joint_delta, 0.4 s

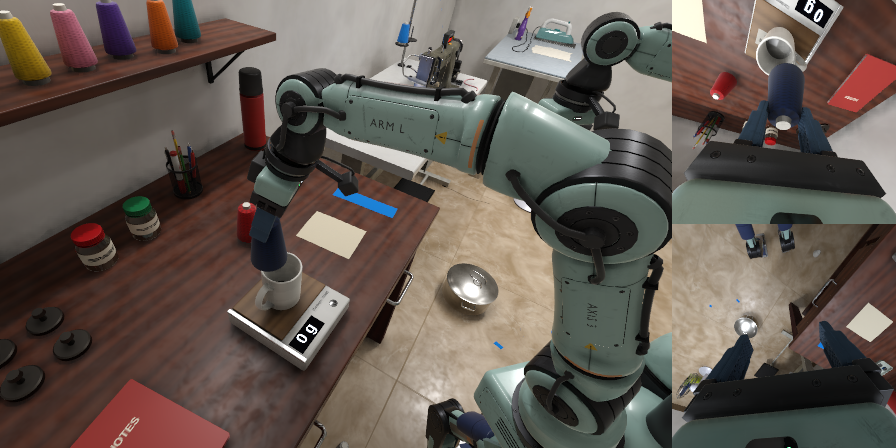R joints -39 21 12 76 -23 94 50, 295 40 327, 0 0 -100, 0 100 0, 94. L joints 19 -1 -22 80 -16 65 19, 254 570 279, 15 26 -96, -87 50 0, 43. Torso joints 292. Camera -158 594 662, 69 -24 -68, -24 -97 9

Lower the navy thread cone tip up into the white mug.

L478493527549463474564494
